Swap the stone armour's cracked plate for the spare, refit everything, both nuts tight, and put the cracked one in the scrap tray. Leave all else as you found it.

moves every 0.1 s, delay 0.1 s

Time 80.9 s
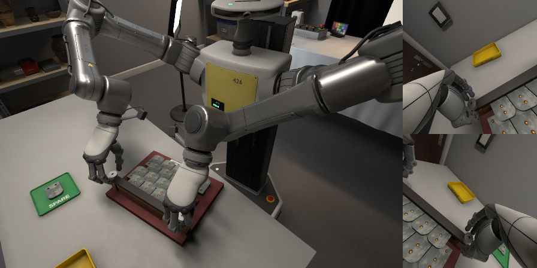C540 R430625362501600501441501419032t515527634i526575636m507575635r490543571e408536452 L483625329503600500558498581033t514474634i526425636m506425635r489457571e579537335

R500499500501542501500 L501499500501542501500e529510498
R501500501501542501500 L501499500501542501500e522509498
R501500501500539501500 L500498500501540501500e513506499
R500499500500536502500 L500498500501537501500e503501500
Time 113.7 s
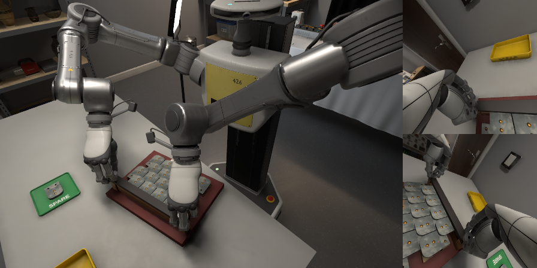C540 R430625363499600501497501400017t516534634i526566636m507569635r488546560e397547464 L483625329502600501503499600018t516467634i525433635m506433635r488453560e560530340

hold
R500497501t500499500 Li500499500m500499500
Rt500499500i499500500m500501500 Lt500501500i500499500m500499500
Rt500497500i499502500m500502500 Lt500503500i500498500m500497500
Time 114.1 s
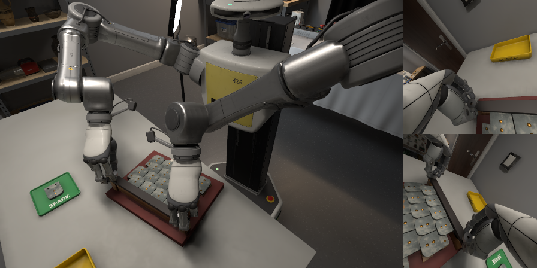C540 R430624363499600501497501400021t516533634i526569637m507571636r488546560e397547464 L483624329501600501503499600021t516468634i526431635m506431635r488453560e560530340

Rt499494500i499507499m500506500r500499503 Lt499505500i500495500m500494500r500501503
Ri499509498r501498506 Lr501502506
Ri500506499m500502500r501498508 Lr501503507
Ri500501500r500498507 Lr500502507
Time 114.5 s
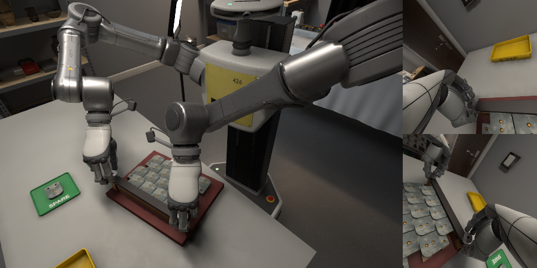C540 R430624363499600501497501400033t515527634i525576635m507576636r489545564e397547464 L483624329502600501503499600031t515473634i526426635m506425635r489455565e560530340

Rr500499505
Ri500498500 Lm501500500r500500503
Rr500500502
hold
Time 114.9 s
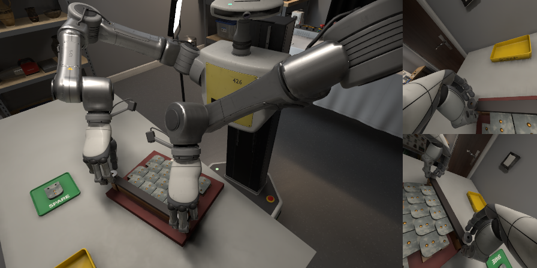C540 R430624363499600501497501400033t515526634i525575635m507575636r489543571e397547464 L483624329502600501503499600032t515473634i526425635m507425635r489457571e560530340

hold
hold
hold
R501499500
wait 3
R502500501501518500500 L501499501500518500500
R502500501501537500500 L501499501501537500500
R504498499500547501500 L504500499501547501500e550519485
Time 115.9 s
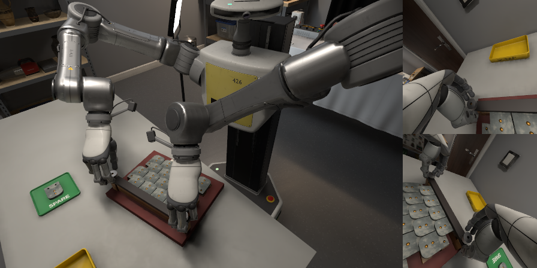C540 R429625363500600502480502402033t515526634i525575635m507575636r489543571e402541461 L482624330502600500519499598032t515473634i526425635m507425635r489457571e567532337

R504498499500549502500 L505500498501548501500e550519488
R501499499500549502500 L502500500501549501500e545518492
R500499499500549502500 L501499500501549501500e538514496
R500499500500547502500 L501499500501546501500e527511498
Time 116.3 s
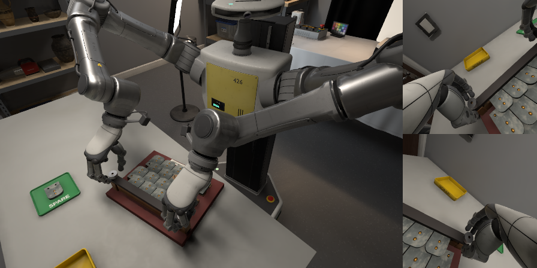C540 R430625362501600502423502437033t515526634i525575635m507575636r489543571e415532446 L484625329503600500577498564032t515473634i526425635m507425635r489457571e585538335

R501498501500543502500 L501498500501543501500e515506499
R501499501500539501500 L500499500501540501500e503501500
R501500501501537501500 L499498500501537501500e499507496
R500501501501535500500 L498498501501534501500e500524486
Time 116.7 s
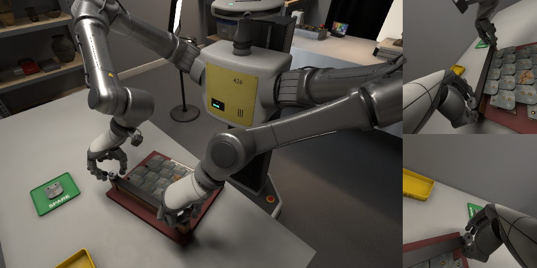C540 R430625362501600501400501491033t515526634i525575635m507575636r489543571e425532433 L484625328503600499600497509032t515473634i526425635m507425635r489457571e589540334

R500500500501538500500 L499499501501537500500e499542477
R500499499500543501500 L500499501501543500500e490545476
R500500500500547501500 L500499502502548500500
R499500501500549500500e508523475 L499498503502549500500
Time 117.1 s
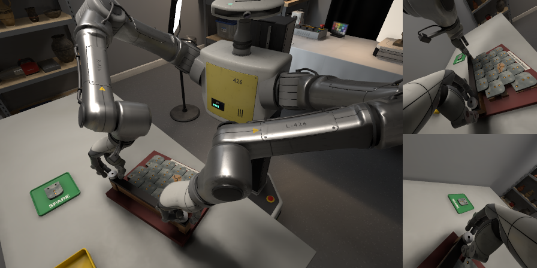C540 R429625361501600501412500547033t515526634i525575635m507575636r489543571e430538423 L484625327501600498589498455032t515473634i526425635m507425635r489457571e587556326

R499500501500549500500e504525478 L498499503501549499500
R499500501500549500500e499527482 L499499502501549499500
R500501502500549500500e494528486 L499500501501549499500
R500500502500548500500e490527491 L499500501501549498500
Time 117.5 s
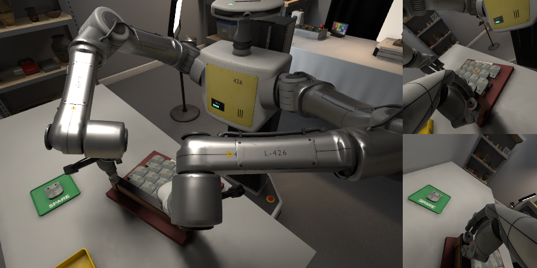C540 R429625362501600500463500593033t515526634i525575635m507575636r489543571e430547417 L483625327500600499539499408032t515473634i526425635m507425635r489457571e571564321

R499500502500548499500e486525496 L499500501500549498500
R499500502500549499500 L499500502500549498500e450506504
R499500502500549500500 L500500502499549499500e454503507
R500500502499549500500 L500499502499549499500e459504508
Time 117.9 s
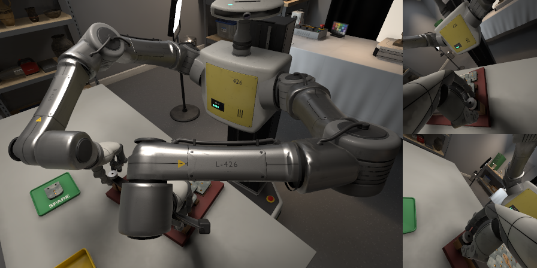C540 R429625362500600500531500595033t515526634i525575635m507575636r489543571e424554418 L482625327499600500470500404032t515473634i526425635m507425635r489457571e553567322

R499499502499549499500 L500500502499549498500e463498510
R499498502499549499500 L499498502499549498500e466481515
R499499502499537499500e477504522 L500499502499537499500e476478514
R500499502499518499500 L501498502498518499500
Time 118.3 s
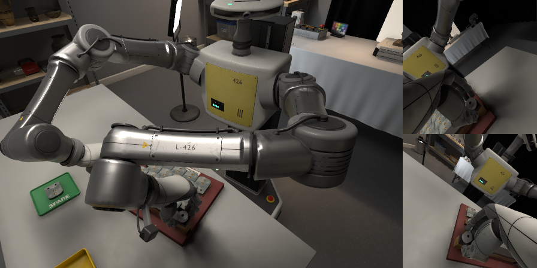C540 R429625363499600500584501554033t515526634i525575635m507575636r489543571e414554427 L481625328499600501417500445032t515473634i526425635m507425635r489457571e542562327

R501499501499505499500
hold
hold
hold
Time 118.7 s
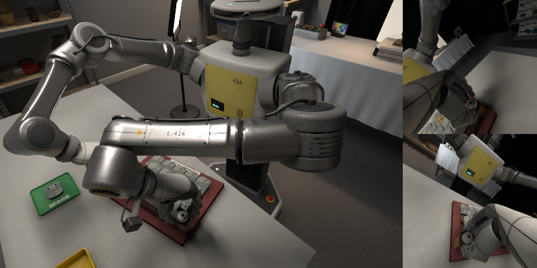C540 R429625363500600499588500547033t515526634i525575635m507575636r489543571e412554428 L482625328500600500412500452032t515473634i526425635m507425635r489457571e541561327

hold
R500499502
hold
hold
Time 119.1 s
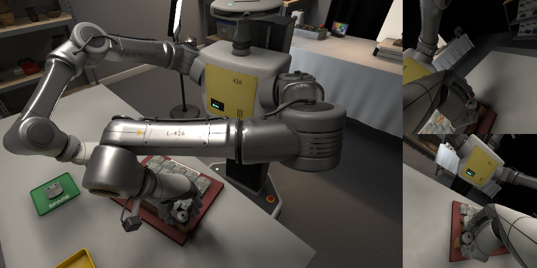C540 R428625363500600499588500547033t515526634i525575635m507575636r489543571e412554429 L482625328500600500412500452032t515473634i526425635m507425635r489457571e541560327

Rm500499500
Rt500503500i500497500m500496500 Lt501496500i500503500m500504500
Rt501507500i500493500m500494500 Lt501495500i500507500m500507500
Ri500495500m500494500 Li500504500m500505500
Ri500495500m500494500 Lt501496500i500504500m500505500
Rt500503500i501500500 Li500504500m500504500
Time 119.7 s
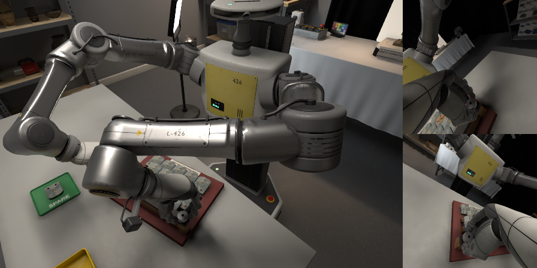C540 R429625363500600499588500547021t516532634i525570636m507569636r489543571e412554429 L482625328500600500412500452022t515469634i526431635m507430635r489457571e541561327

Rt500499500i500499500m500499499 Lt500499500i499500500m500501500
Rt500504499i499497499m499497498r500500499 Lt500494498i499502499m499503498r500500499
Rt501509497i499495498m499495497r500500497 Lt501489496i499503498m499505497r500500497
Rt500508498 Lt501488496i500505498
Rt500507498i500495499r500500497 Lt501489497m500506498r500500497
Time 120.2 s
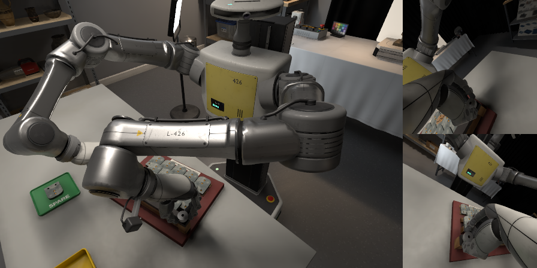C540 R429626363500600499588500547018t516534634i526569635m506567635r489543569e412554429 L482625328500600500412500452018t516467633i525432634m506432635r489456569e541561327

Rt500507498m500495499r500500497 Lt500493499i500503500m500504499r500500497
Rt500507498r500500497 Lt500493499r500500497
Rt500508498i499495499r500500497 Lt500493499r500500497
R500499501500492500500t500508498r500501497 L501499501500492500500t500493498r500499497e497495503
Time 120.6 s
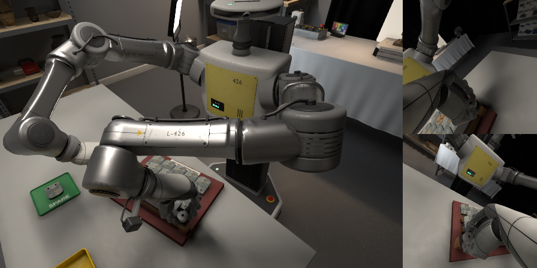C540 R429625363500600499588500547018t516534634i526569635m507567635r489543565e412554429 L482625328500600500412500452019t516467634i526432635m507432635r489456565e541561327

R501499501500479500500t500509498m500495498r500501497 L501499501500480500500t500493498r500499497e499490504
R501499501500471500500t500508498i499494498r500501497 L501499500500471500500t500492497r500499497e504493501
R501499500500468501500t500509498 L501499500500468500500t500491498i499503499m500505498r500499498e509498497
R501499500500468501500t500510497i499493498m500494498r500501498 L501499500500468500500t500491498e514504494
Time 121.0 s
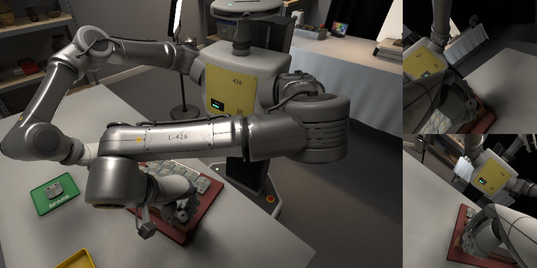C540 R428625363501600499566500575017t516534634i526569635m507567635r489545562e417555422 L482625328501600500435500424018t516467634i526433635m507432635r489455561e544557328

R501499501500467501500t500510497 L501499501500467501500t500490498i499504499m500507498r500498499
R500500501500467500500t500510497r500502499 L501500501500467501500t500489497i499505499
R500500501501468500500t500510497 L501500501499468500500t500488497
R500500501500468501500t500510497 L500499501500468500500t500488497
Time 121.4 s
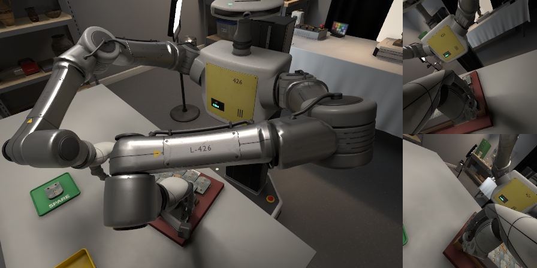C540 R428625363502600500525500597017t516534634i526569635m507567635r489547560e423555417 L482625328501600499476499403018t516467634i525434635m507432635r489453560e553557326

R500500501500468501500t500510497 L501499500500468501500t500488497
R500499501500467501500t500510497 L501499501500467501500t500488497m499507497e531506494
R500499501500468500500t500510497 L501499501499467501500t500489497
R500499501500468500500t499510497e510486500 L501499500499468501500t499489497m500508497
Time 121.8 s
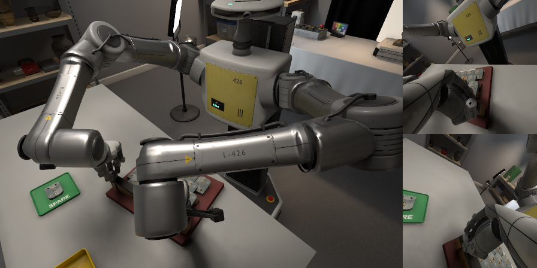C540 R428625362501600500479500598017t516534634i526569635m507567635r489547560e427550417 L483625328501600499522499402017t516466634i525433635m506432635r489453560e565557324

R500499501500468500500t499510497 L500499500500468500500t499489496
R500499501500467501500t499510497 L501499500500468500500t499489497
R500499501500468500500t499510497 L501500500499467501500t499489497e526488506
R500499501499468500500t499510497 L501499501499467501500t499490497e524484509
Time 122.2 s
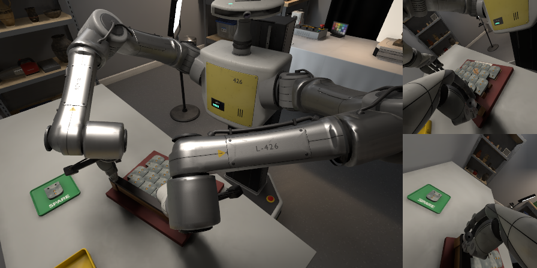C540 R429625362501600501437500578017t516534634i526569635m507567635r489547560e430543419 L483625328502600500563498423017t516466634i525433635m507431636r489453560e577553326

R500499501499468500500t499510497 L501499501499468501500t499490497e520482511
R500499501500468500500t499511497 L501500500499468501500t499489497e516479512
R500499501500468500500t499511497 L501500500499468500500t499489497e511474515
R500500501500468500500t499511497 L500499501499468500500t499490497e503467520
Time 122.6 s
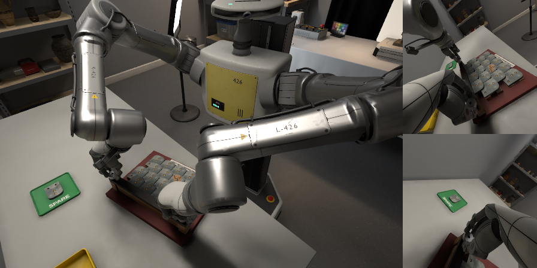C540 R429625362501600502409500542017t516534634i526568635m507566635r489547560e428537425 L483625328502600500591498459017t516466634i526433635m507431636r489453560e584543331

R500499502499468500500t499511497 L500500501498467500500t499490497e493458527
R501499502499472499500t499511497 L500500501498471500500t499489497e486457528
R500499502500478499500t499511497 L500499501498478500500t499489497e480462527
R501500501500482500500t499510497 L501499499499482500500t499489497e479469524
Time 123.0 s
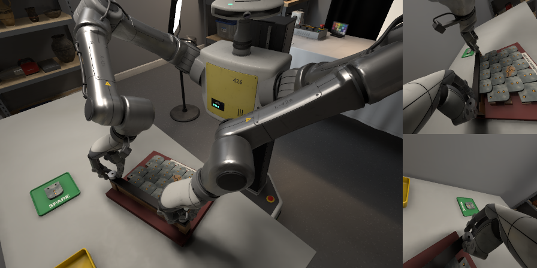C540 R429625362501600502400501502017t516534634i526568635m507566635r489547560e424534432 L483625328502600500600498498018t516467634i526433635m507432636r489453560e580527342

R501499501500484500500t499510497 L501499500499483500500t499489497e491486511
R501499501500480500500t499510497 L501501502500480499500t499489497e514517487
R501499501500473500500t499510497 L501501502500474500500t499489497e528540471
R501499501500469500500t499511497 L502500501499468501500t499489497e523544470
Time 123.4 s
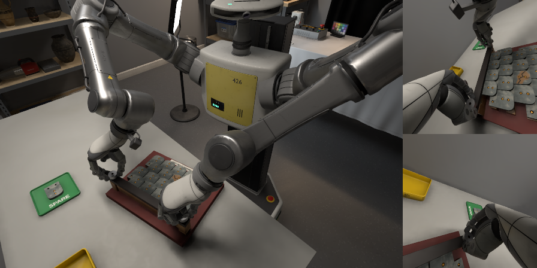C540 R429625362500600502404501472017t516534634i526568635m507566635r489547560e420533438 L483625329503600501596497528017t516466634i525434635m507432636r489453560e583530340

R501499502499468499500t499510497 L501499501498467501500t498489497e508534477
R501500502499468499500t499510497 L501500501499467501500t498489497
R501500501500468499500t499510497 L501500501499467500500t498489497
R501499501500468499500t498510497e479510524 L501500501499467500500t498489497
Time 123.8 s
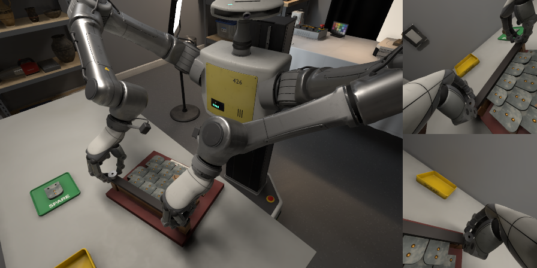C540 R430625362499600502427501432017t516534634i526568635m507567635r489547560e412534449 L483625329501600501573499568017t516466634i525433635m507432636r489453560e583538335

R500499501500468499500t498510497e479512524 L501500501499467499500t498489497
R501500501499468499500t498510497e478516524 L501500501500467499500t498489497
R501500502499468499500t498510497 L501500501500467499500t498489497
R501499502500468499500t498510497 L501500502499467499500t498489497e461488510
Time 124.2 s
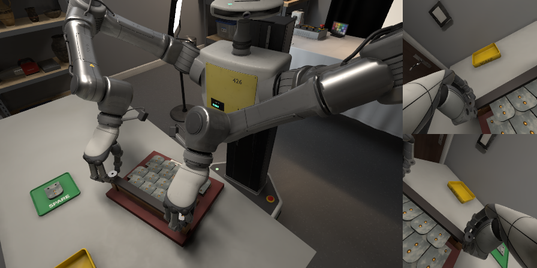C540 R430625362499600502465501406017t516534634i526568635m506567635r489547560e403540459 L483625329501600501534498594017t516466634i525433635m507432636r489453560e571534336

R501499501500468499500t498510497 L501500502499468499500t498489497e460489511
R500499501500477499500t498510497m500494497 L502499502499477499500t498489497e471493508
R501498501t498510497 L502498501500489499500t498489497
R502497501500498500500t498510497 L503498501500497499500t498490497
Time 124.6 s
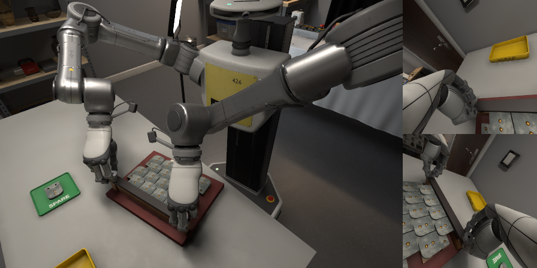C540 R430625363498600502496501400017t516534634i526568635m506566635r489547560e397547463 L483625329500600501503499600017t516466634i525433635m507431636r489453560e561530340

R502496501t498510497 L503497501t498490497
Rt498510497 Lt498489497
Rt498510497 L502497501t498489497
Rt498510497 Lt498489497
Rt498510497 Lt497489497
Rt498509497m500495498 Lt498490497i500504499m499508497
Rt499504499i499497499m500498499 Lt499496499i500502500m500503499
Rt500499500i500501500m500501500 Lt500501500i499500500m501500500
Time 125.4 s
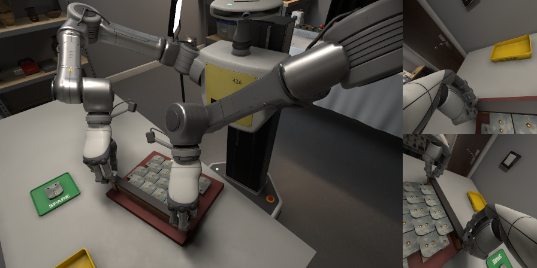C540 R430625363499600502496502400018t516534634i526569635m507567635r489547560e397547464 L483625329501600501502499600018t516467634i526433636m507431636r489453560e560530340

Li499499500m500499500
Rt500499500
Rt500499500i500501500m500500499 Lt500501500i500499500m499499500
Rt500498500i500502500m500501500 Lt500502500i500499500m500498500
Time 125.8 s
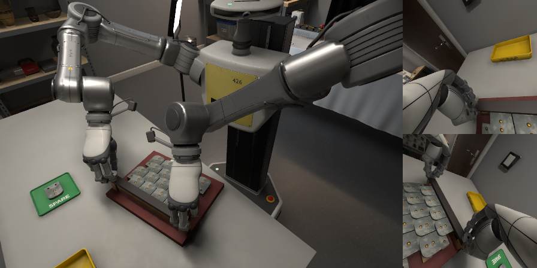C540 R430624363499600501496501400021t516532634i526571636m506569635r489547560e397547464 L483624329501600501502499600022t515468634i525431636m507429636r489453560e561530340

Rt499495500i500505500m500506500r500499502 Lt499506499i500494499m500495499r500501502
Rm500507500r500498505 Lt499505500i500493499r500502505
Rr500499506 Li500496499r500501506
Rt500498500m500502500r500499506 Li500499500r500501506
Rr500499505 Lr500501505
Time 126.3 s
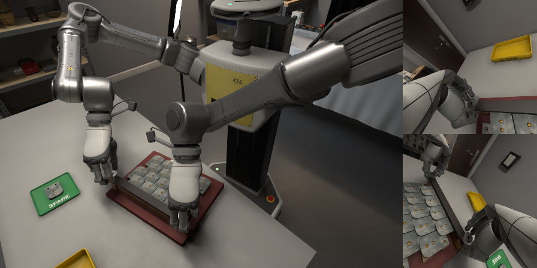C540 R430624363499600502496501400032t515528634i526575636m507576635r489545566e397547464 L483624329501600501502499600033t515474634i525425635m507425635r489455566e560530340

Rm500499500r500498504 Lr500502504
Rr500499503 Lr500501503
hold
hold
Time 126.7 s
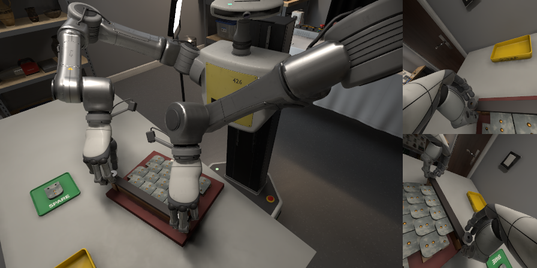C540 R430624363499600502496501400032t515527634i526575636m507575635r489544571e397547464 L483624329501600501502499600033t515474634i525425635m507425635r489456571e560530340

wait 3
R501499500
hold
hold
R502500501500518500500 L501499501500519500500
R502500502500537500500 L501500501500537500500
R504498500500547501500 L504500499501546501500e549518486
R503498499500548501500 L504500499501548501500e549519489
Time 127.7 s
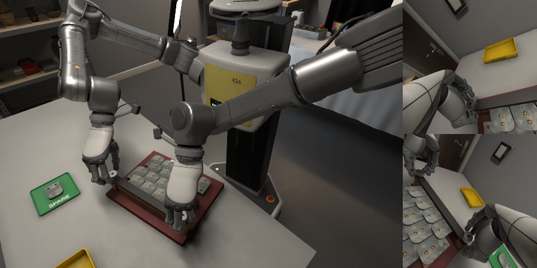C540 R430625363500600502464502407032t515527634i526575636m507575635r489544571e405538457 L483624329502600500535499594033t515474634i525425635m507425635r489456571e573534336

R501499499500549502500 L502499500501549501500e545518492
R500499500500549502500 L501499500501549501500e537514496
R500499500500546502500 L501499500501547501500e527511498
R501499500501543501500 L501499500501544501500e515507499
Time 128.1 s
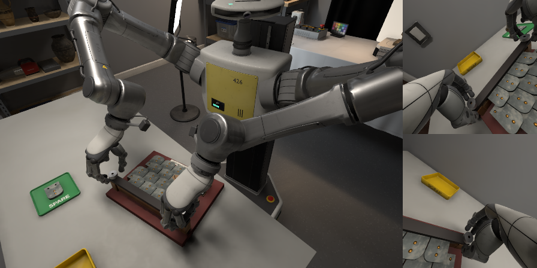C540 R430625362501600501413502451032t515527634i526575636m507575635r489544571e418532442 L484625328503600500587497550033t515474634i525425635m507425635r489456571e588539335

R501499500501540501500 L500498500501540501500e503501500
R500499501501537501500 L498498500501536501500e498507495
R500499501500535501500 L498498501501534501500e499524486
R500500500500538501500 L499499502501537500500e498542477
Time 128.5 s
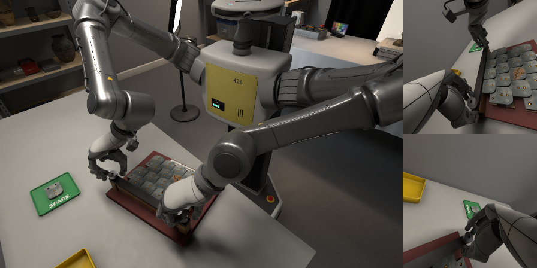C540 R429625362501600501400501504032t515527634i526575636m507575635r489544571e426533431 L484625328502600499600498497033t515474634i525425635m507425635r489456571e590543332

R500500500501543500500 L500499501501543500500e490546476
R500500500501547500500 L500499501501548500500e477539479
R499501501500549500500 L499499502502549500500e466531482
R499500502500549500500 L498498503501549499500e458526486
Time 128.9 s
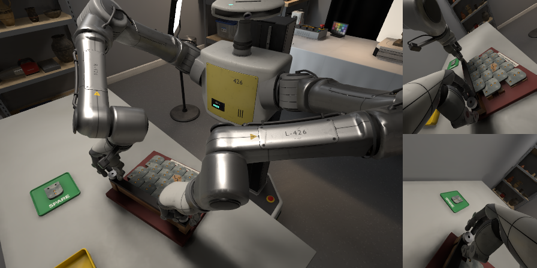C540 R429625361501600501421500561032t515527634i526575636m507575635r489544571e431540421 L484625327501600498580498440033t515474634i525425635m507425635r489456571e583558324

R499501502500549500500 L499499502501549499500e453522489
R500500501500548500500 L499500501501549499500e450519493
R499500501500549500500 L499500501501549499500e448515496
R500501501500549500500 L499500502500549498500e448514500
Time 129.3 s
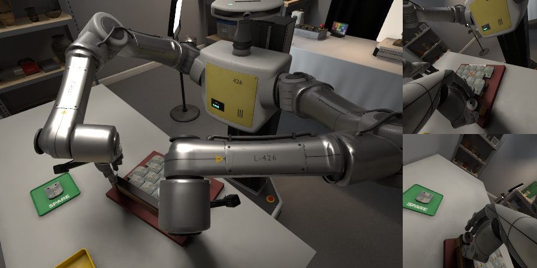C540 R429625362500600500479500598032t515527634i526575636m507575635r489544571e428549416 L483625327499600500522500403033t515474634i525425635m507425635r489456571e566566321

R499500502500549500500 L499500502499549498500e449507504
R499500503500549499500 L500500502499549498500e453504507
R499499503499549499500 L500499501499549498500e459502508
R499500502499549500500 L500500502499549499500e462491512
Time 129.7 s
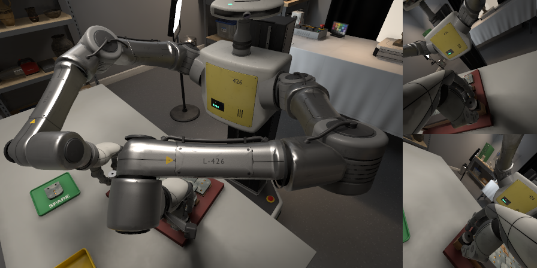C540 R429626363500600500547500588032t515527634i526575636m507575635r489544571e420555420 L482625328499600500454500411033t515474634i525425635m507425635r489456571e550567323

R500499502499549500500 L500499502499549499500e466476517
R500499503499537499500 L501498502498537498500e475477516
R499498502499518498500 L501497501498518498500e486488509
R501499500499505499500
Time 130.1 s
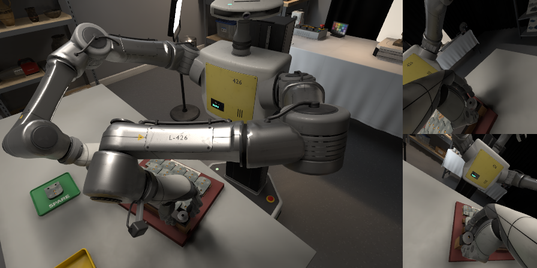C540 R429625364499600500588501548032t515527634i526575636m507575635r489544571e413554428 L482625329500600501413500451033t515474634i525425635m507425635r489456571e541559328

R501500499 L501500498
L501500499499500500500
hold
hold
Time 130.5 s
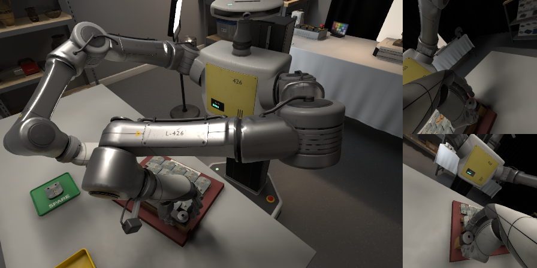C540 R429626363500600500588501547032t515527634i526575636m507575635r489544571e412554428 L482625328500600500412500452033t515474634i525425635m507425635r489456571e541559328

hold
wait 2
R501499502t500499500i499499500 Lt500499500i500499500
Rt500502501i499495500m500496500 Lt501496500i500503500m500504500
Rt501506501i500494500m500495500 Lt501495500i500506500m500507500
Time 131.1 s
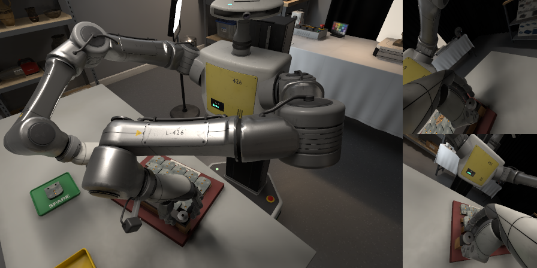C540 R429625363500600499588501547031t515526634i525574636m507574635r489544571e412554429 L482625328500600500412500452031t515473634i525425635m507426635r489456571e541559328

Rt501509500i500494500m500495500 Lt501495500i500509500m500505500
Rt501505500i500494500m500495500 Lt501496500i500504500m500505500
Rt500500499m500495500 Lt501496500i500504500m500505500
Rt500504498i500498499m500499499 Lt500500499i500501500m500501500
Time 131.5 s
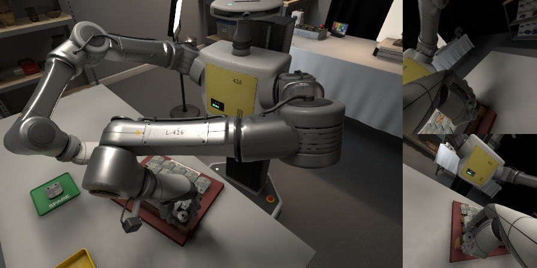C540 R429625363500600499588501547020t515531634i526567636m507567636r489544571e412554429 L482625328501600500412500452020t515468635i526432636m507432636r489456571e541559328

Rt501510497i499497498m500499498r500500497 Lt500495498i500503499m499502498r500500499
Rt501515496i499495498m500497498 L500499501t501491498i499504499m499503498r500500497
Rt501514497r500500497 Lt501492498
Rt501512497r500500497 Lt500493499i499505499m500504499r500500497
Rt501512497r500500497 Lt500492498i499506498m500505498r500500497
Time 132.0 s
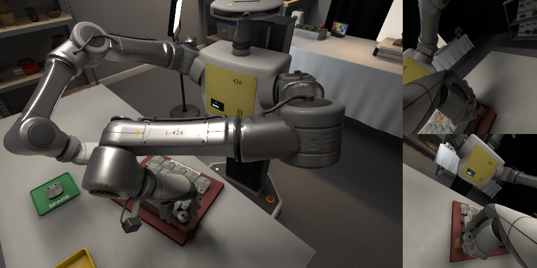C540 R429626363500600499588501547018t516533634i526568635m507568635r489544568e412554429 L482625328501600500412500452019t516467634i525432636m506431635r489456568e541559328

Rt501512497r500500497 Lt500492498r500500497
Rt501512497r500501497 Lt500491497r500500497
R501499501500492500500t501512497r500501497 L501499501500492500500t500491498r500499497
R501499501500479500500t501512497r500501497 L501499501500480500500t500491498r500499497
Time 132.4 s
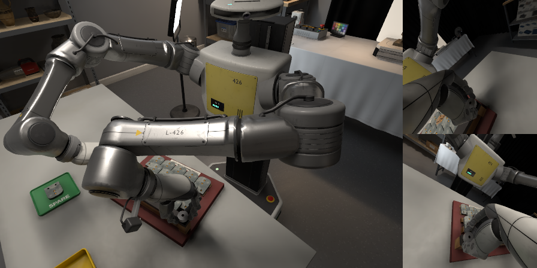C540 R429626363500600499588501548018t516533634i526567635m507568635r489544564e413554428 L482625328501600500413500451018t516467634i525432635m507432635r489456565e541559328

R501498501500471500500t501512497 L501499501500471500500t500491498r500499497e506500498
R502498501500468500500t501512497i499494498r500501498 L501499501500468501500t500490497e509499497
R501498501500467500500t500511497 L500499501500467501500t500489497i499506498m500505498r500499498e512499497
R501499501500467500500t500511497r500502499e520501481 L500499501500467500500t500489497i499507498e515500496
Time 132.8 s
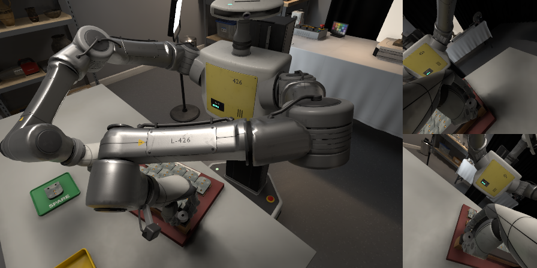C540 R428625363501600499562500578018t516533634i526568635m507567635r489545561e419556421 L482625328501600499439500421018t516467634i525432635m507432635r489455561e546558327

R501499501500467501500t500512497 L500499501500468500500t500489497r500498499e517499496
R501498502500467501500t500512497 L501499501500468500500t500489497e520498496
R501498502501467500500t500511497 L501499501500468501500t500489497e524499496
R500499502501467500500t500511496 L501499501500468501500t500489497e528505493
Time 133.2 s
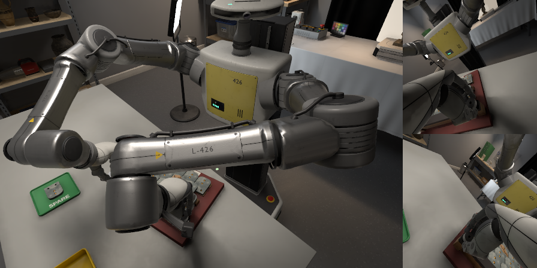C540 R428625363501600499520501598018t516533634i526568635m507567635r489547560e425553417 L482625328501600499481500402018t516467634i526433635m507432635r489453560e555556326

R500499501500467501500t500512496 L501499501499468501500t500489497e529505494
R501499501500467501500t500512497 L501499501499467500500t500489497e528499497
R500498502500468500500t500511497 L501499501500467500500t500489497e529500498
R500498502500468500500t500511497i499493498 L501499501500468501500t500489497e531502499
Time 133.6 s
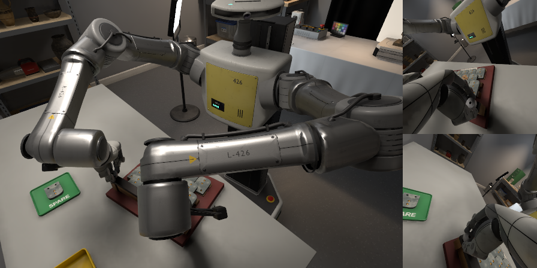C540 R428625362501600500473500596018t516534634i526568635m507568635r489547560e429547417 L483625327502600499528498404018t516467634i526433635m507432635r489453560e568556324

R500499501500468500500t500511497 L501499501499468501500t500489497e529498502
R500499502500467500500t500511497 L501499501499468501500t499489497e526491505
R500499502500467500500t500511497 L501499501499468501500t499489497e524486507
R501499502499468500500t500511497 L501499501499468501500t499489497e521484509
